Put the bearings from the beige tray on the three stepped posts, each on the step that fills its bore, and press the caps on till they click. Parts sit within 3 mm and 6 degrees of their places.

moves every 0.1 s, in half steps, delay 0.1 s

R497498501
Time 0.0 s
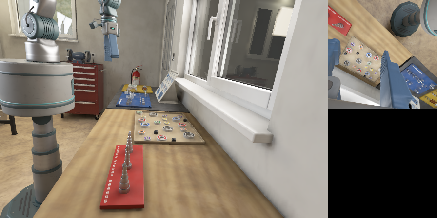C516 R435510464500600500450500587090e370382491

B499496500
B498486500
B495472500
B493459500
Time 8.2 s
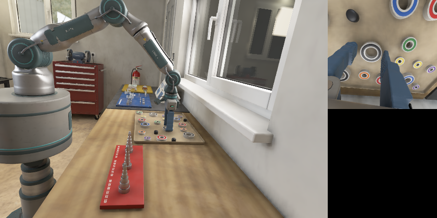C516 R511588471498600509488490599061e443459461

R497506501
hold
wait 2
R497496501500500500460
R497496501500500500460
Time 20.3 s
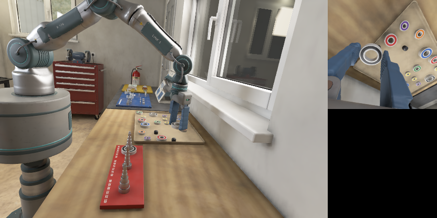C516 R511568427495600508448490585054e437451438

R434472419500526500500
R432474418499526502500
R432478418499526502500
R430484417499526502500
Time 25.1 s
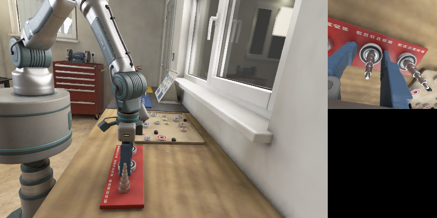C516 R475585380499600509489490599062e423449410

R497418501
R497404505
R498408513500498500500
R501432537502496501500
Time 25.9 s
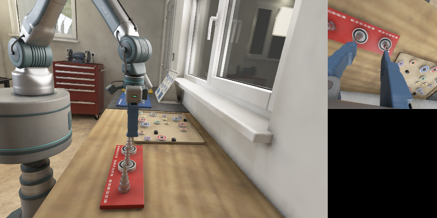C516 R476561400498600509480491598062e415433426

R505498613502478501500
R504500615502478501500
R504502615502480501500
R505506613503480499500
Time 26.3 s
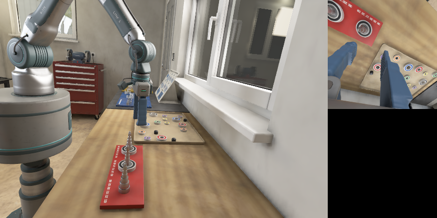C516 R477562425496600508465491593062e416430438

R505510613503478499500
R505512613502478501500
R507512614500480500500
R507512614501480498500
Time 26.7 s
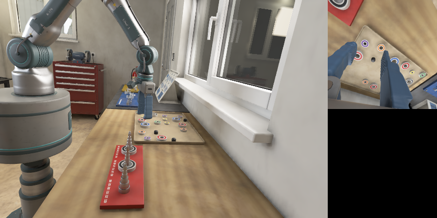C516 R479565449495600507450491586062e419431450

R505510613503478499500
R505510613503478499500
R505512613503480499500
R505514613503480499500
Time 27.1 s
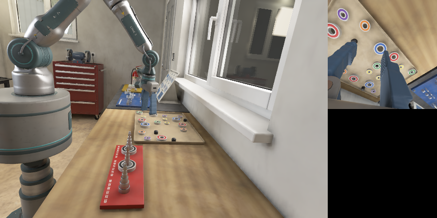C516 R481568474494600507437491577062e422433463

R507512614503480499500
R507512614502480501500
R505512613502478501500
R505514613503480499500
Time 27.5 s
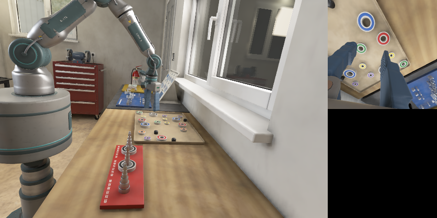C516 R483571498492600505426490566062e424438476

R506514611503482499500
R506522598501488498500
R505534577501494498500
R501538550
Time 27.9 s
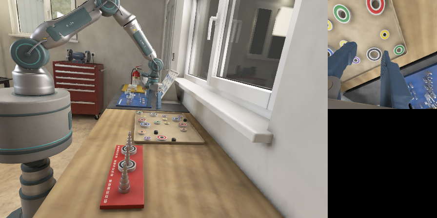C516 R484577519492600504420491559062e427446488

R502530523
R500518504503500499500
hold
R498500499
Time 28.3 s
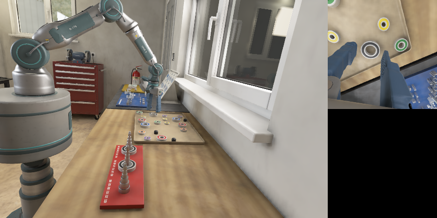C516 R484582522492600505419490558062e429449491

hold
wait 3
R501498498
hold
R499498497
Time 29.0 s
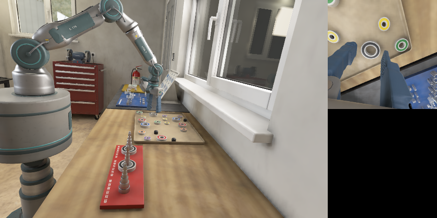C516 R485582522492600506419490558062e429450491

hold
hold
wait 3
R499506502
R503516504
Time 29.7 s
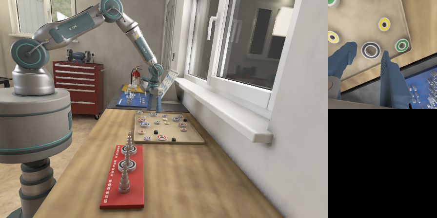C516 R485582522492600506419490558062e429450491

R502526501
R500530500
R498522499
R498512499
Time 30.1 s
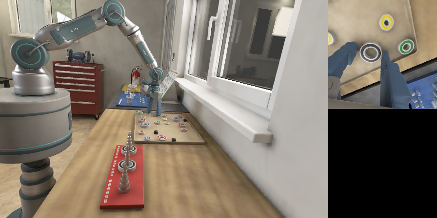C516 R485588522492600506419490558062e432454492

hold
hold
hold
R498498499500500500460
R498498499500500500460
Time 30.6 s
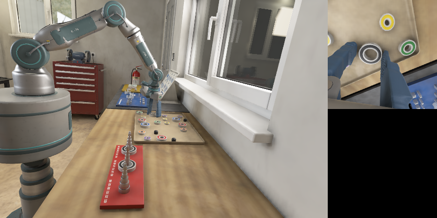C516 R485589522492600506419490558062e432454492

R498498499500500500460
R497498501500500500460
R497498501500500500490
R498498499500500500490
R498490499500500500490
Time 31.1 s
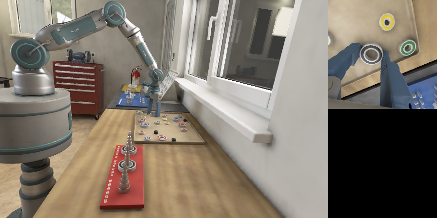C516 R485589522492600505419490559053e432455492

R498474499
R497452492
R498430479
R497430453500504500500
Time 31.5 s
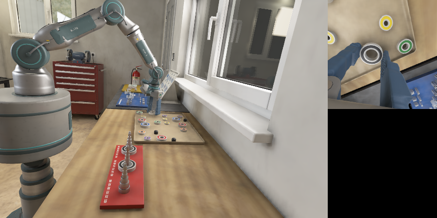C516 R485582521492600506420490559053e429448489

R496448421500508500500
R495470401500512500500
R495478392500516500500
R493482391497516501500
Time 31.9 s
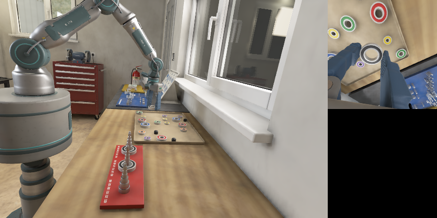C516 R484573504493600507424490564053e425440477

R493482391497518501500
R493482391498518499500
R494484389498518499500
R493484391497518501500
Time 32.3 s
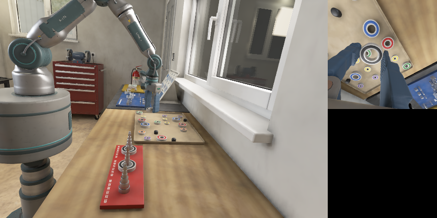C516 R483570480494600508433490574053e423435464

R493482391497516501500
R491482390498516499500
R493482391498518499500
R495482392497518501500
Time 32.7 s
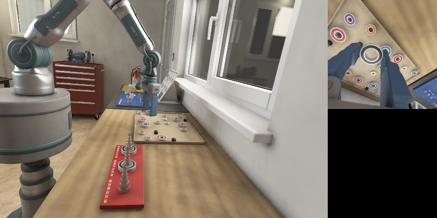C516 R482567456495599509443490582053e421432452

R493484391499518502500
R493484391500518500500
R493484391498518499500
R493486391496518500500
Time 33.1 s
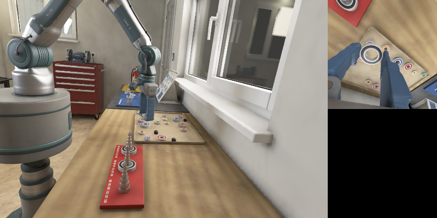C516 R481563432496599510455489589053e419432440

R493490391497516501500
R495492392498516499500
R493494391498518499500
R493496391498518499500
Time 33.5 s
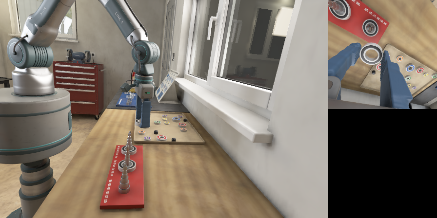C516 R480562408497599510467490594053e417434428

R493498391498518499500
R493498391497518501500
R493496391497518501500
R493496391498516499500
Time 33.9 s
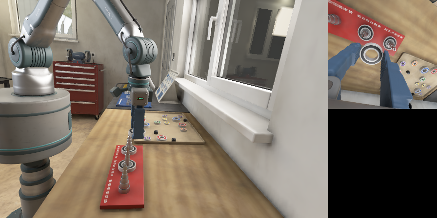C516 R479562384498599510480490597053e417439416

R492496393498512499500
R492500402498508499500
R494504416
R495508439
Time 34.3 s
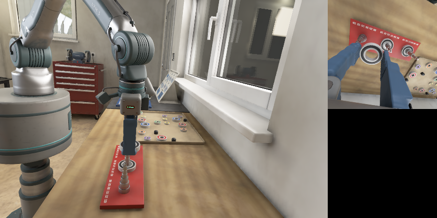C516 R478562362499599510488490599053e417447404

R497512467
R497510487
R496504498
hold
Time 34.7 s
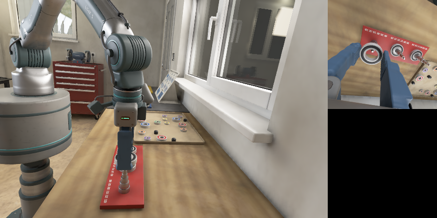C516 R478565355499600510488490599053e418450402

R497496501
hold
R497504501
R496520503
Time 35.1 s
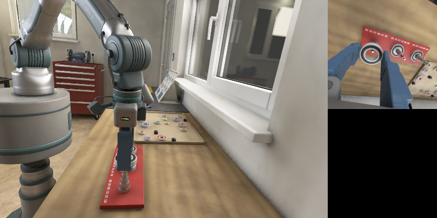C516 R478566355499600509488490599053e418450402

R496538503
R499552502
R499548502
R497532501
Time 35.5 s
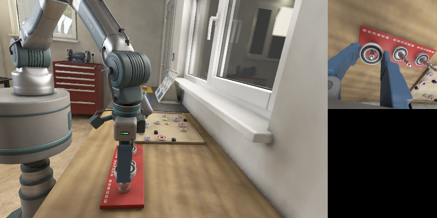C516 R478576355499600510488490599053e421456399

R496514500
hold
R497498501
hold
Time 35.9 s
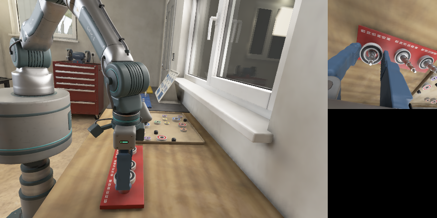C516 R478578355499600510488490599053e421457399

hold
hold
hold
R496496503
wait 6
R497506501
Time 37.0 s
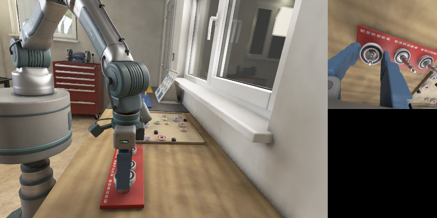C516 R478578356499600510488490599053e421456399

R497516501
R497520501
R497518501
R497516501
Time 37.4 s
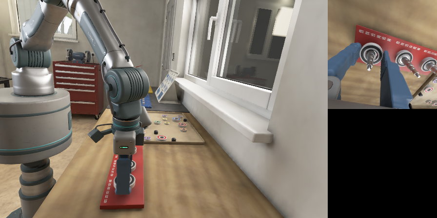C516 R477583356499600510488490599053e422459398

R497514501
R497512501
R497510501
R497504501
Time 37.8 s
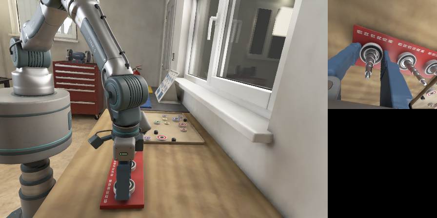C516 R477586356499600510488490599053e423461397

R497500501
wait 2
R497498501500500500514
R497498501500500500506
hold
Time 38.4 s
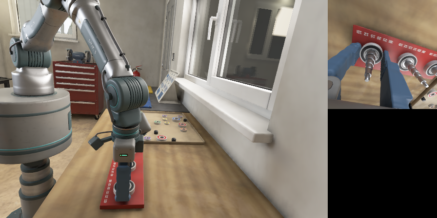C516 R477587356499600509488491599054e423461397

hold
R497490501
R497476501
R499448502
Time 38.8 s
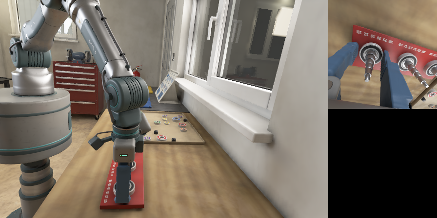C516 R477586356499600509488491599059e423460398

R499418502
R498406504
R499412506
R505432525
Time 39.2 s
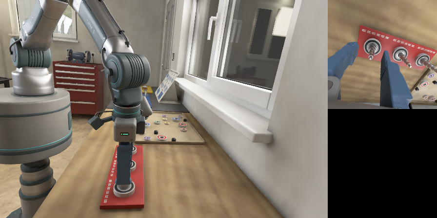C516 R477569356499600509488491599059e418450402

R515456557
R524478584
R529490601
R529496605502498501500
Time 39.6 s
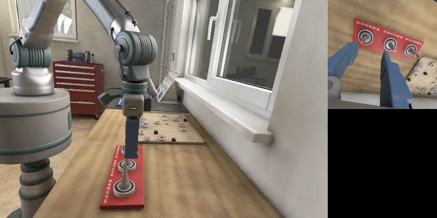C516 R482562370499600509488491599059e419444412

R530496608
R530498608501498498500
R528496607501498498500
R528498607
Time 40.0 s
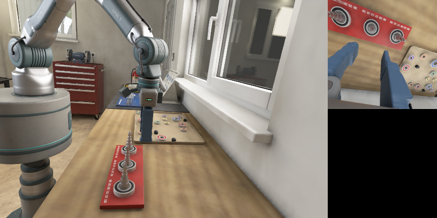C516 R489562393499600509487491599059e422440423

R530500608502498501500
R531502606
R529504605501498498500
R529508605501496498500
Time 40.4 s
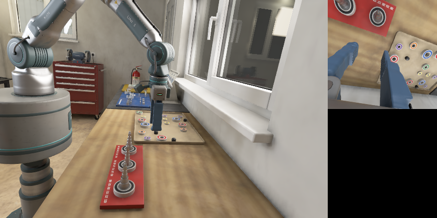C516 R496562416498600509486491599059e426440435

R529508605
R529510605
R528512607503498499500
R530510608
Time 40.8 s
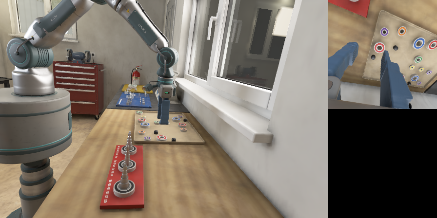C516 R503565438498600509484491598059e431443446

R531510606
R529510605501498498500
R529510605
R529510605
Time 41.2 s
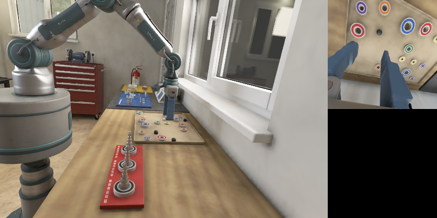C516 R510568461498600509482491598059e435448457

R529510605503498499500
R528512607503496499500
R528512607
R529512605501498498500
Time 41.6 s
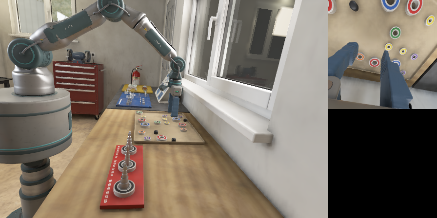C516 R517571484498600509481491598059e440456469

R528512602
R525522592
R518534570
R511536544
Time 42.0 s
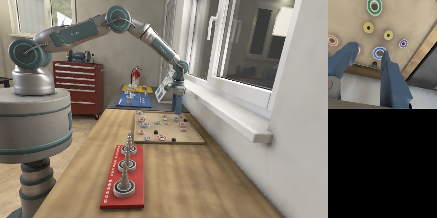C516 R523576505498600509480491598059e444467480

R503528520
R499516506
R497506501
hold
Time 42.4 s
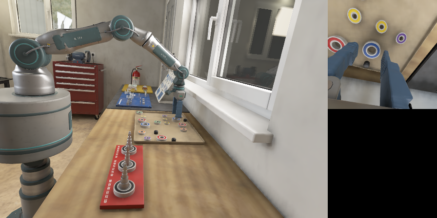C516 R525582509498600509480490598059e445471481

hold
hold
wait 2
R500506500
R501516498
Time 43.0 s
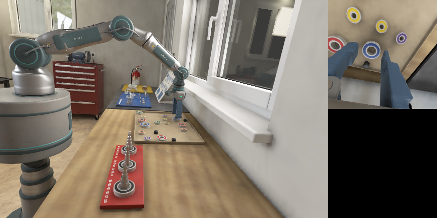C516 R525582509498600510480490598059e445472481

R501526498
R498528499
R496522500
R497512501
